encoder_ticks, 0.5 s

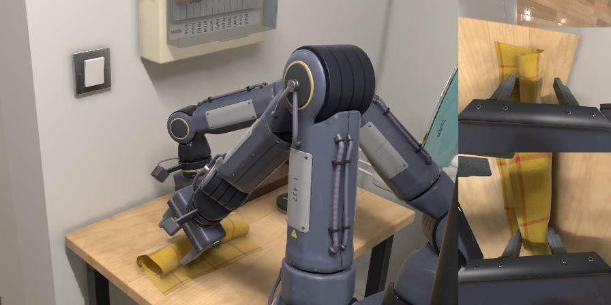R joints -38 58 -23 67 8 81 -68, 487 17 43, -28 0 -96, 96 0 -28, 46. L joints -71 28 -58 128 -47 7 -29, 454 128 75, 61 0 -79, 79 0 61, 72. Torso joints 455. Base. Camera -320 760 722, 65 -64 -42, -69 -72 4
1615,2708,1787,2805,2134,2969,1272,46,1242,2369,1384,3510,1514,2127,1717,72,455,0,0,2048

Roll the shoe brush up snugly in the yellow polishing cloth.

1498,2605,1733,3025,2066,2680,1328,36,1593,2293,1750,3314,1775,2481,1372,72,455,0,0,2048
